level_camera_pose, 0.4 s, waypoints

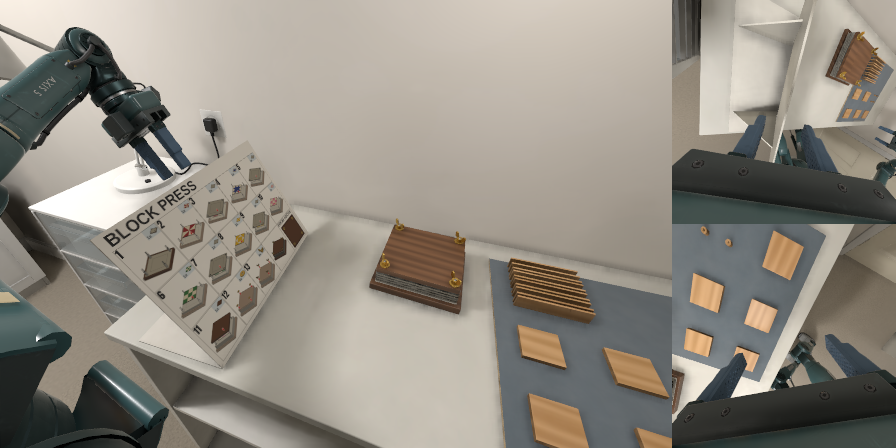R 467 340 79, 0 100 0, 29 0 -96, 110. L -306 237 514, 48 87 -15, 83 -50 -26, 50. Base. Head 29 36. Camera 527, 0 58 81, 100 0 0
R617585270500600500529500404110 L424559379548587485583450474050 B500500500 E500500

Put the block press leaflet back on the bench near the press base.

L431572377548587486583450475025
